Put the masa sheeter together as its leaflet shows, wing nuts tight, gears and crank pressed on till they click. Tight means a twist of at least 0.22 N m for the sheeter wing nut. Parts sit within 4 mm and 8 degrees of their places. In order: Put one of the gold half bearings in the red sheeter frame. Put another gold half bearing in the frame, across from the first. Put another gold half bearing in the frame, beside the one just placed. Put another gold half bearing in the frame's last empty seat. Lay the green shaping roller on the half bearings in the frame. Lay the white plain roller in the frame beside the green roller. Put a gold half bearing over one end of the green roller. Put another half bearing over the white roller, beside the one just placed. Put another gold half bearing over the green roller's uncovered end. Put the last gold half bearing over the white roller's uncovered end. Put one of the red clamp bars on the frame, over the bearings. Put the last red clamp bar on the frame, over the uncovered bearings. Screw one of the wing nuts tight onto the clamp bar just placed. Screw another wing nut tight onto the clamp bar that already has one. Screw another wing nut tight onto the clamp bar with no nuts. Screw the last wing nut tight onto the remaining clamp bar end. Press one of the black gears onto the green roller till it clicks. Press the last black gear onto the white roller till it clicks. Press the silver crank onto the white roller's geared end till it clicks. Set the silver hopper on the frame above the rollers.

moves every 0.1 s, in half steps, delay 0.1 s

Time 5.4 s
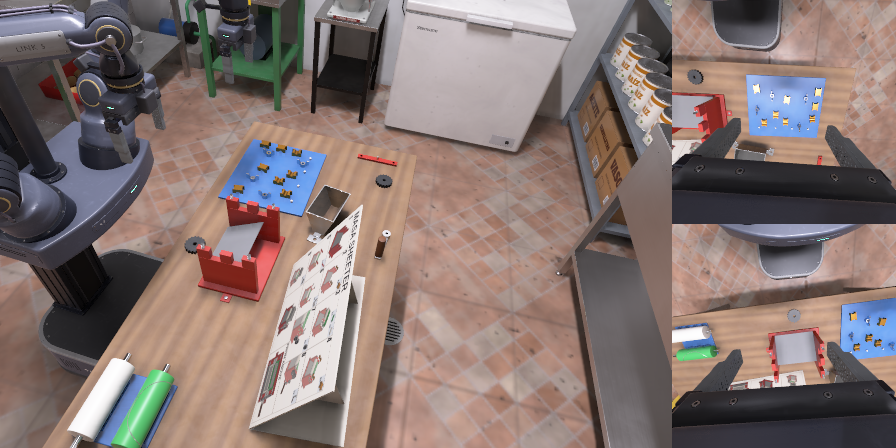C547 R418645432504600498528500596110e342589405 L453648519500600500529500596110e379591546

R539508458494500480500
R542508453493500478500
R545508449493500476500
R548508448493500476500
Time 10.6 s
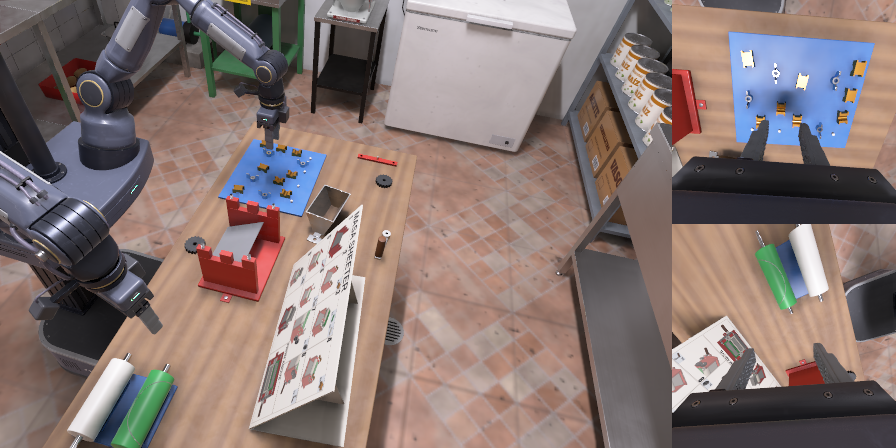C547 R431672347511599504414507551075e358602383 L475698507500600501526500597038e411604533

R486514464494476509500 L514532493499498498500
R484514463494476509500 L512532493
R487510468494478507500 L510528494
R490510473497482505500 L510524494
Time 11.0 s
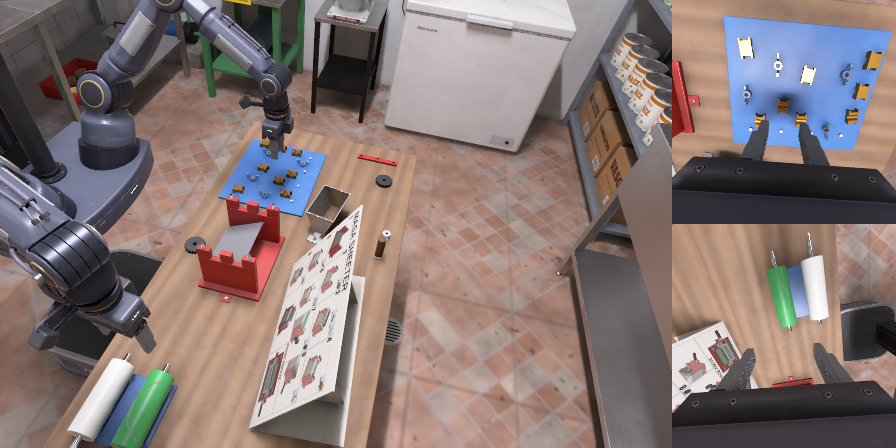C547 R428675338503600502406503534075e361606380 L478706506500600500525500597038e416607532

R492506482497486503500 L507516498500500500500
R493502486497492503500 L504512499
R495500495
hold
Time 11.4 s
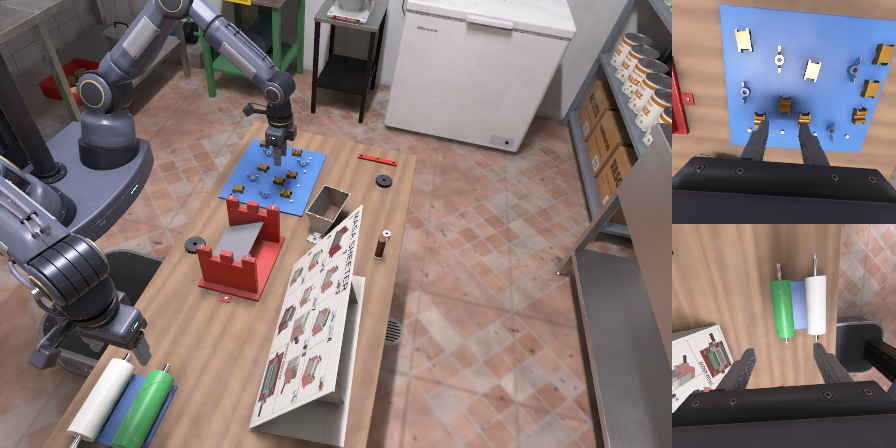C547 R427677334500600500403500525075e363607378 L480709505500600500525500597038e418609531

L498498500
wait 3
L498498501
hold
L497498503
hold
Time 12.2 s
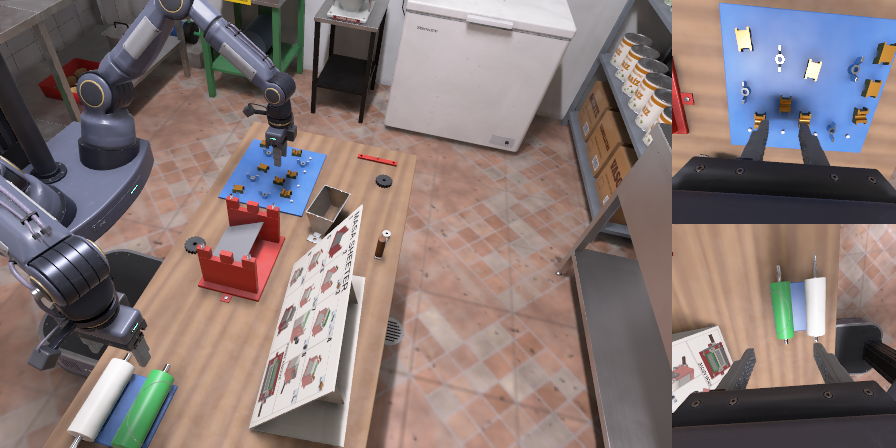C547 R427677334500600500403500526075e362607378 L480709505500600500525500597038e418609531

L498498501
hold
L498502500
L498510501
L496518501
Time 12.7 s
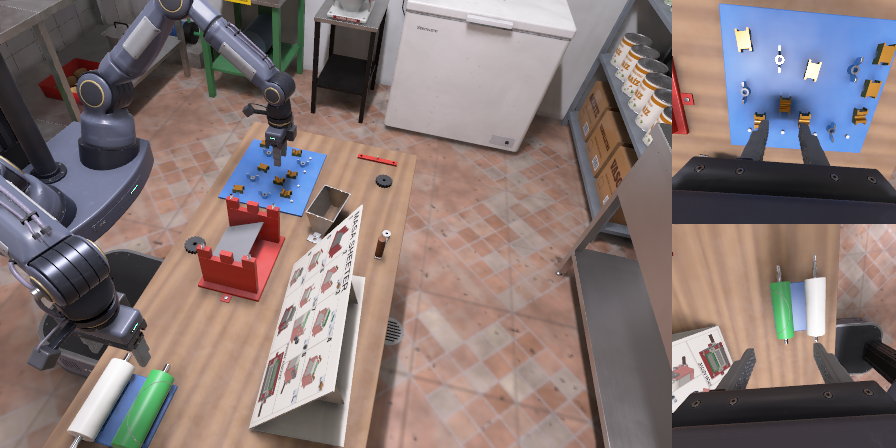C547 R427677334500600500403500526075e362607378 L480710505500600500525500597038e418609531

L495526503
L497530503500498500500
L497534503
L497536503
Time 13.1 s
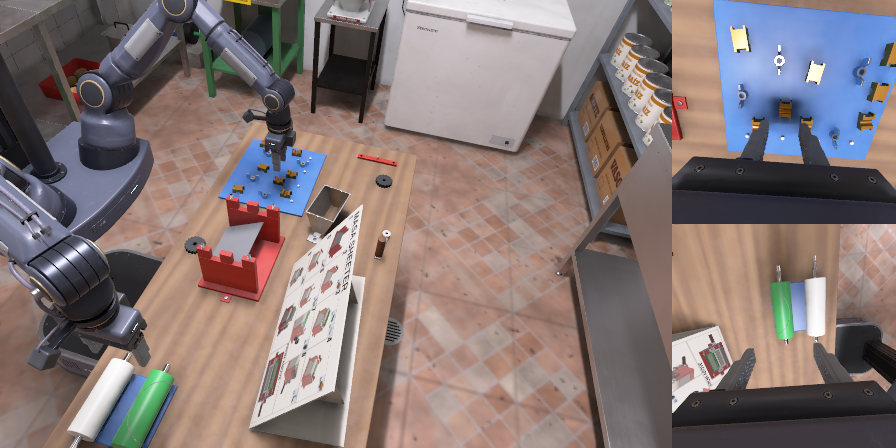C547 R427677334500600500403500526075e362607378 L479716505500600500525500597038e421612530

L495538503
L495538503500498500500
L496540501
L498534501
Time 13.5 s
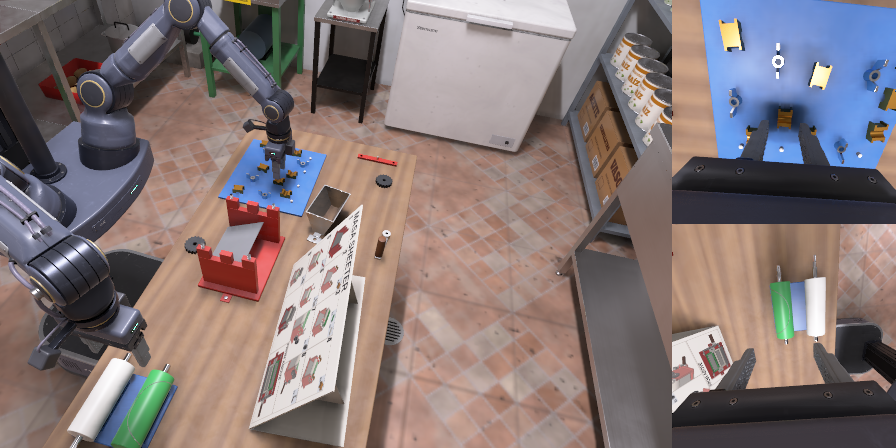C547 R427677334500600500403500526075e362607378 L479724505500600500524500597038e424615529

L498530501
L500522502
L500516502
L498508501
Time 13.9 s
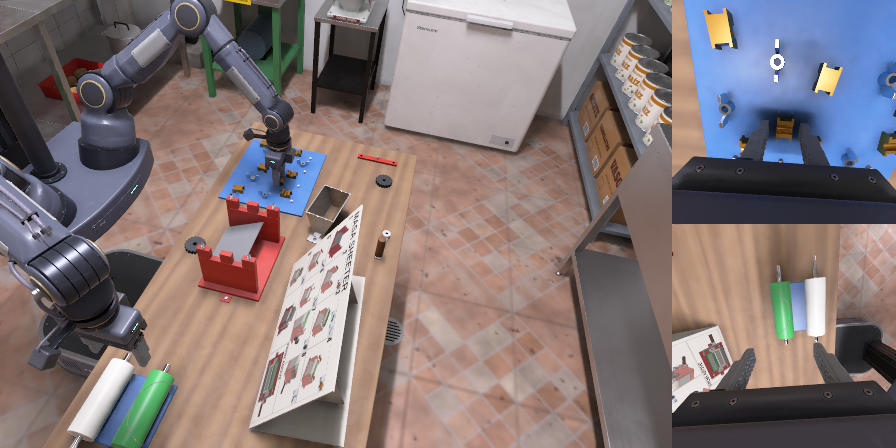C547 R427677334500600500403500526075e362607378 L479731505500600500524500597038e426618528

L498502501
hold
hold
L500498500498500500462
hold
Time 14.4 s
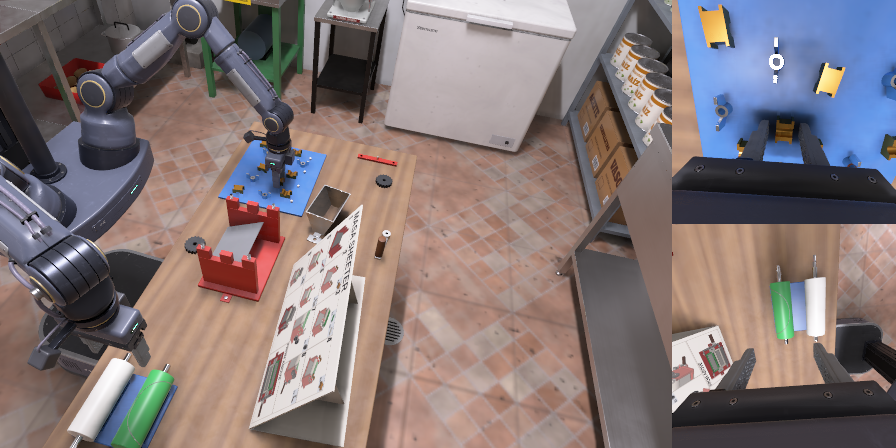C547 R427677334500600500403500526075e362607378 L479731505500600500524500597038e427618528

L498498501500500500500
hold
hold
hold
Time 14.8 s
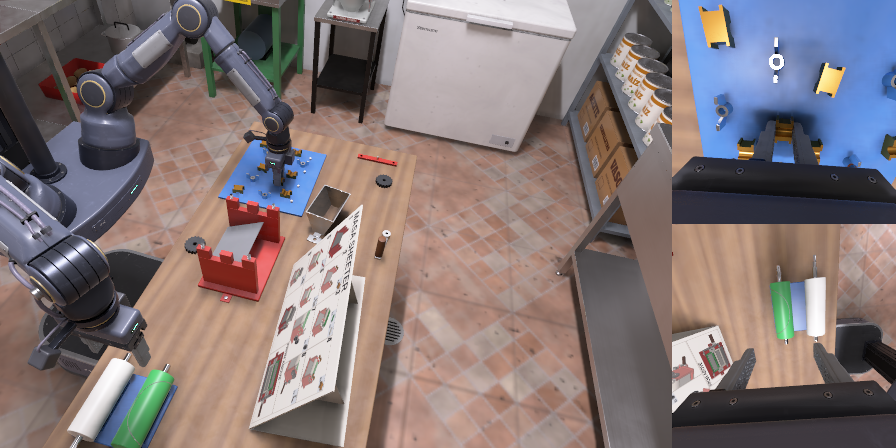C547 R427677334500600500403500526075e362607378 L478731505500600500524500597020e426618528

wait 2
L500488500
L500474500
L499460498
L497450495
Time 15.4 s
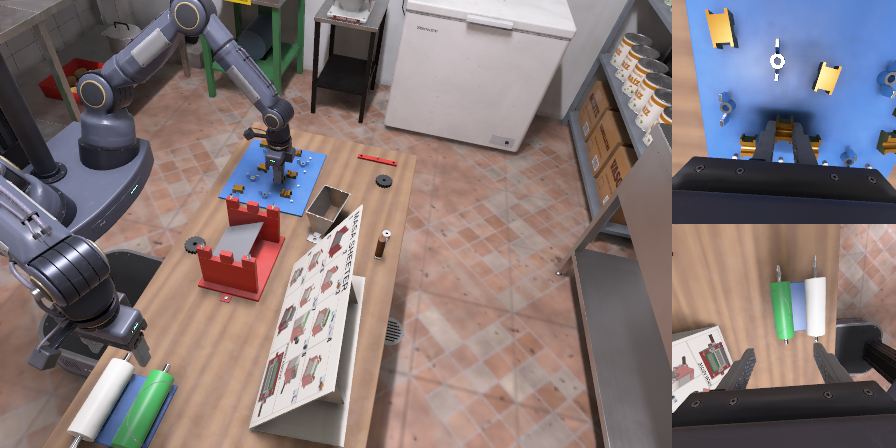C547 R427677334500600500403500526075e362607378 L479727505500600500524500597020e424616529

L495444488
L495444478
L496446466
L495450460
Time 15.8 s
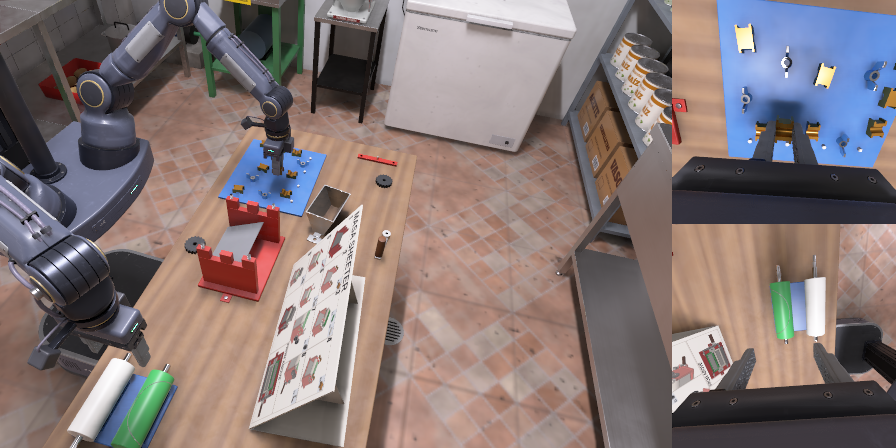C547 R427677334500600500403500526075e362607378 L478715500500600500524500597020e420611528

L494452457
L495450453
L495450452
L495454453
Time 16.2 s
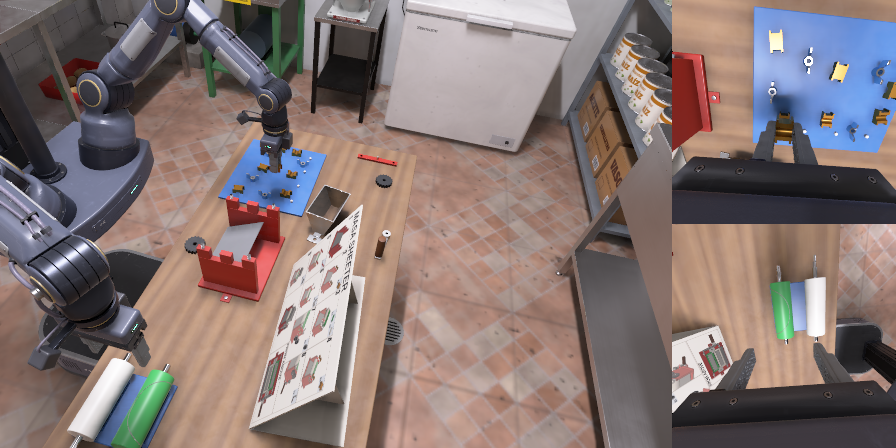C547 R427677334500600500403500526075e362607378 L477705490500600500524500597020e417608524

L493454453
L493454453
L493460451
L492470447
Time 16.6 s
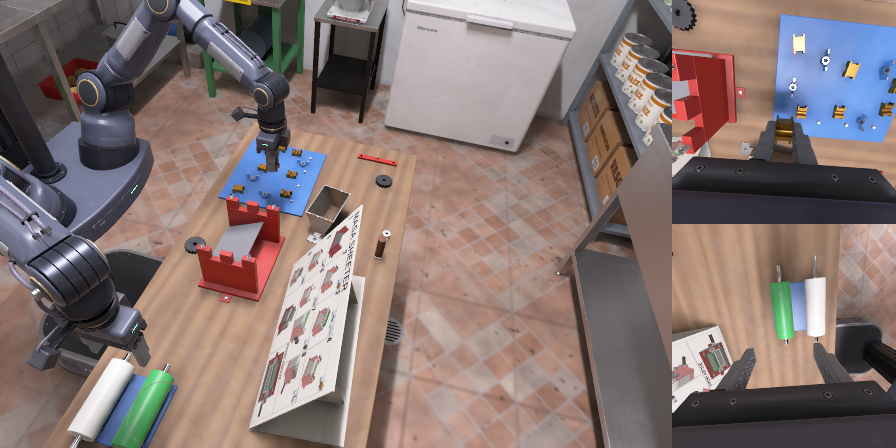C547 R427677334500600500403500526075e362607378 L476695480500600500524500597020e415606519

L491480442
L490486438
L491490434
L491492436
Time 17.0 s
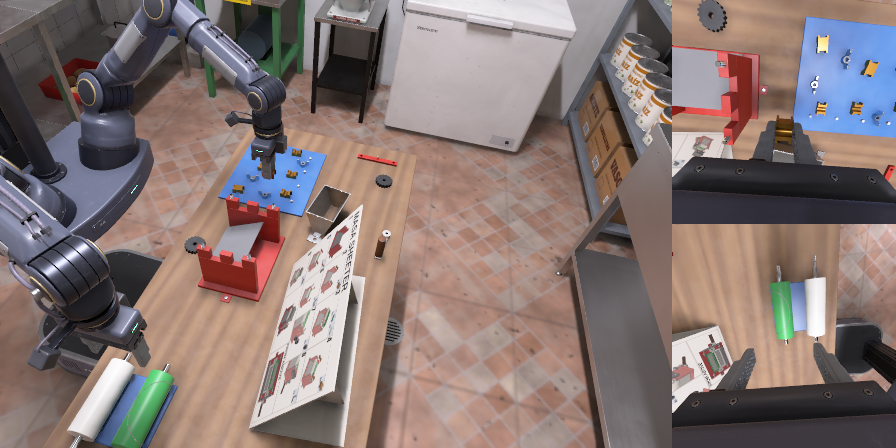C547 R427677334500600500403500526075e362607379 L475692466499600500524500597020e416608512

L491492436
L490494438
L493502445
L494510455
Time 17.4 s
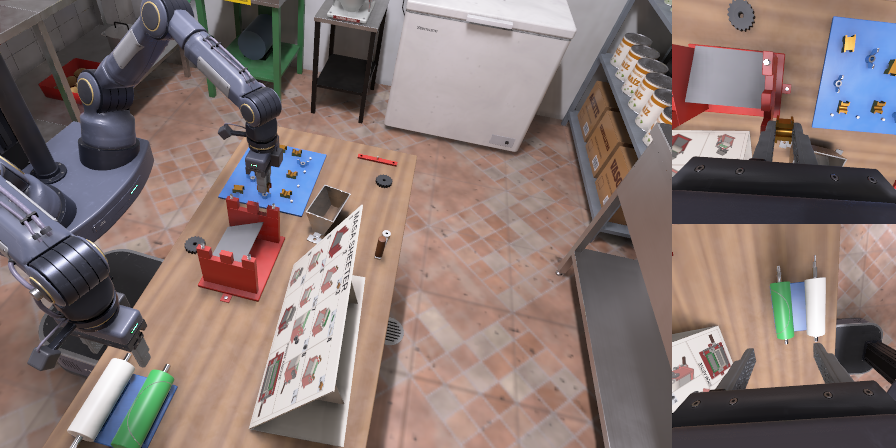C547 R427677334500600500403500526075e362607379 L473691452500600500524500597020e417611503

L495516468
L496522483
L499522494
L500518500
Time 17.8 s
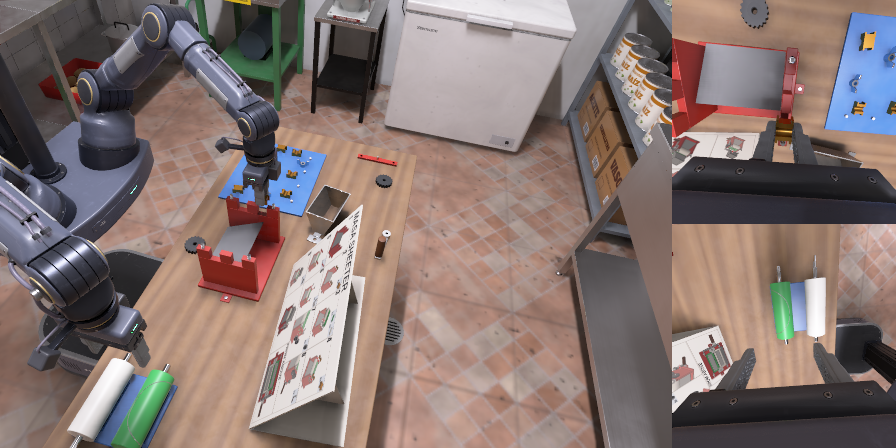C547 R427677334500600500403500526075e362607378 L473696447500600500524500597020e419614499

L499510504
hold
hold
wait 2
L499498504500502498500
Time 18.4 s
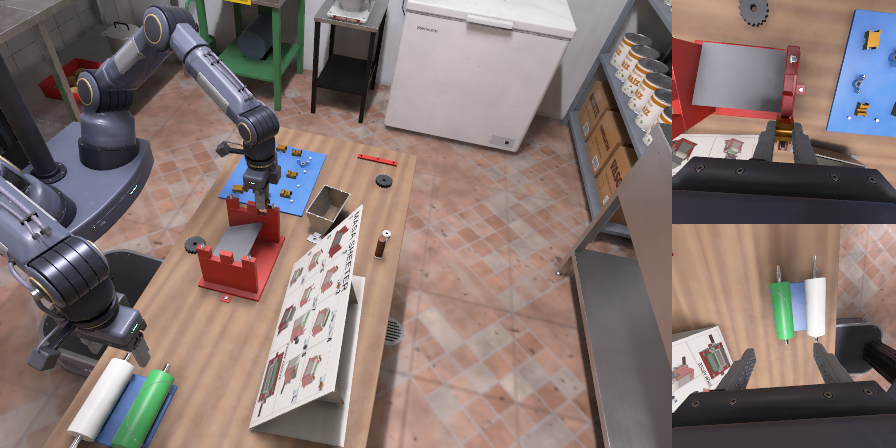C547 R427677334500600500403500526075e362607378 L473698447500600500524500597020e419614499

L499500506
hold
hold
hold
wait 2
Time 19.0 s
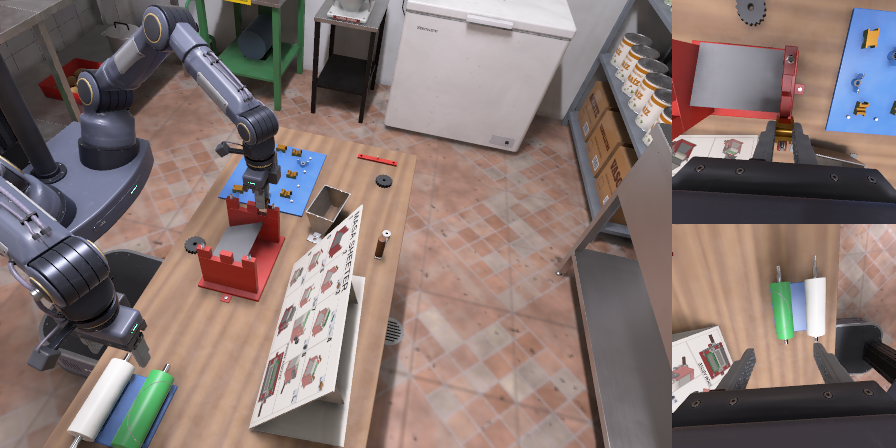C547 R427677334500600500403500526075e362607378 L473698448500600500524500597020e419614499

L500502502
L500506502
L497510503
L497508503
L499508504
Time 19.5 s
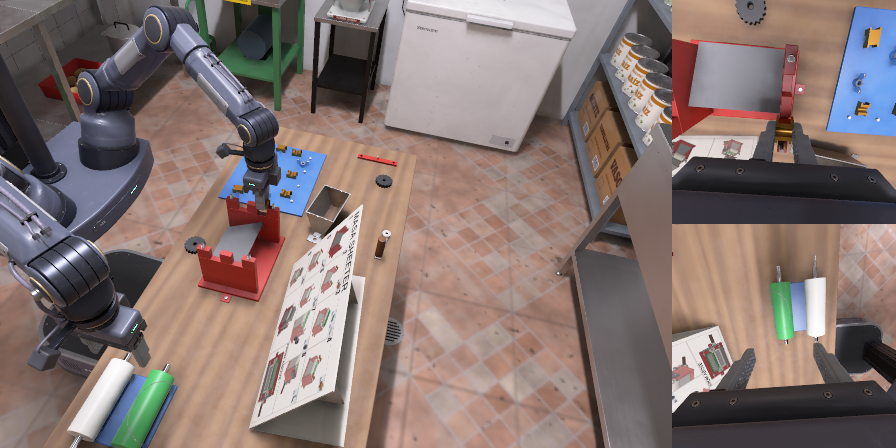C547 R427677334500600500403500526075e362607378 L473699448500600500525500597020e419614499

L498508501
L498508501
L498508501
L499508504
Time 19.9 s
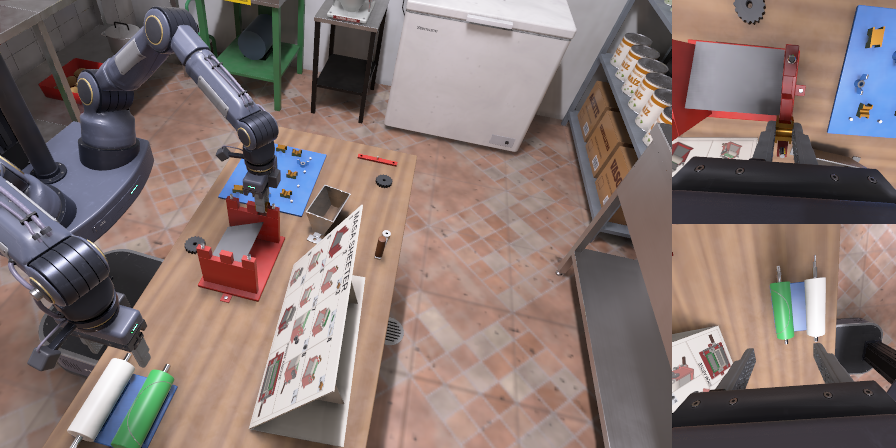C547 R427677334500600500403500526075e362607378 L473701448500600500525500597020e420615499

L499508504
L498508501
L498508501
L500508502
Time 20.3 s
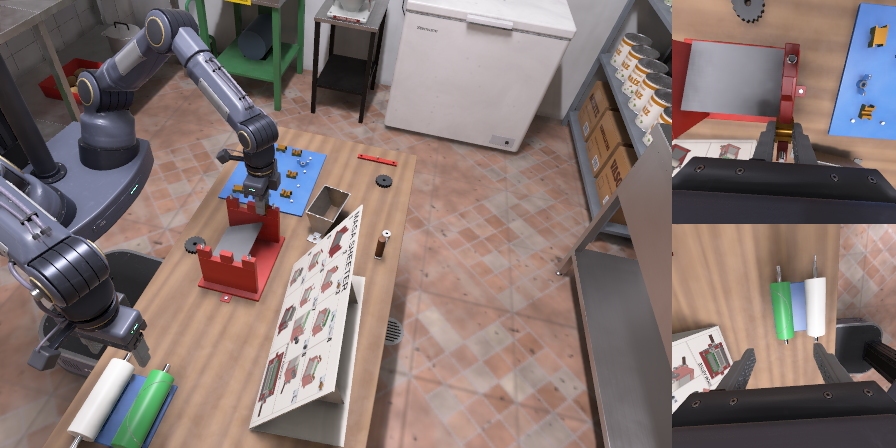C547 R427677334500600500403500526075e362607378 L473704448500600500525499597020e420615498

L500508502
L499508504
L497508503
L498508501
